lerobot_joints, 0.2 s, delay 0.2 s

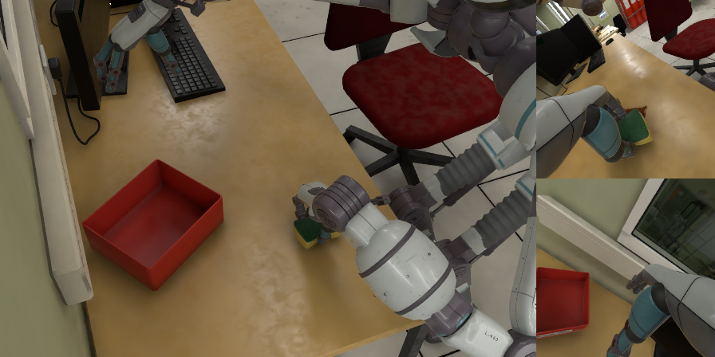R joints 115 46 -53 100 -121 95 -137, 833 -236 307, 0 0 -100, 100 0 0, 119, tips 21 -14 152, 30 130 154, 6 130 155. L joints 72 44 -41 127 78 -81 -23, 544 67 21, 0 0 -100, -6 100 0, 39, tips 21 -28 154, 30 -88 154, 5 -88 155. Torso joints 285. Camera 944 791 1105, -24 -62 -75, -94 35 1
{"right_j1.pos": 115.2, "right_j2.pos": 45.6, "right_j3.pos": -52.6, "right_j4.pos": 100.2, "right_j5.pos": -121.0, "right_j6.pos": 94.6, "right_j7.pos": -137.4, "right_grip.pos": 100, "right_thumb_x.pos": 21.2, "right_thumb_y.pos": -13.5, "right_thumb_z.pos": 151.9, "right_index_x.pos": 30.0, "right_index_y.pos": 129.5, "right_index_z.pos": 153.6, "right_middle_x.pos": 5.7, "right_middle_y.pos": 130.2, "right_middle_z.pos": 154.5, "left_j1.pos": 72.3, "left_j2.pos": 43.9, "left_j3.pos": -41.5, "left_j4.pos": 127.1, "left_j5.pos": 78.1, "left_j6.pos": -80.6, "left_j7.pos": -23.3, "left_grip.pos": 33, "left_thumb_x.pos": 21.1, "left_thumb_y.pos": -27.9, "left_thumb_z.pos": 153.7, "left_index_x.pos": 30.1, "left_index_y.pos": -87.6, "left_index_z.pos": 154.3, "left_middle_x.pos": 5.4, "left_middle_y.pos": -87.7, "left_middle_z.pos": 154.7, "t1.pos": 284.6}

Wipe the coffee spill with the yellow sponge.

{"right_j1.pos": 115.2, "right_j2.pos": 45.6, "right_j3.pos": -52.6, "right_j4.pos": 100.1, "right_j5.pos": -121.0, "right_j6.pos": 94.5, "right_j7.pos": -137.5, "right_grip.pos": 100, "right_thumb_x.pos": 21.2, "right_thumb_y.pos": -13.5, "right_thumb_z.pos": 151.9, "right_index_x.pos": 30.0, "right_index_y.pos": 129.5, "right_index_z.pos": 153.6, "right_middle_x.pos": 5.7, "right_middle_y.pos": 130.2, "right_middle_z.pos": 154.5, "left_j1.pos": 72.9, "left_j2.pos": 41.8, "left_j3.pos": -42.7, "left_j4.pos": 126.8, "left_j5.pos": 76.5, "left_j6.pos": -80.8, "left_j7.pos": -21.9, "left_grip.pos": 23, "left_thumb_x.pos": 21.1, "left_thumb_y.pos": -32.9, "left_thumb_z.pos": 152.7, "left_index_x.pos": 30.1, "left_index_y.pos": -86.8, "left_index_z.pos": 154.4, "left_middle_x.pos": 5.5, "left_middle_y.pos": -84.9, "left_middle_z.pos": 154.0, "t1.pos": 284.6}
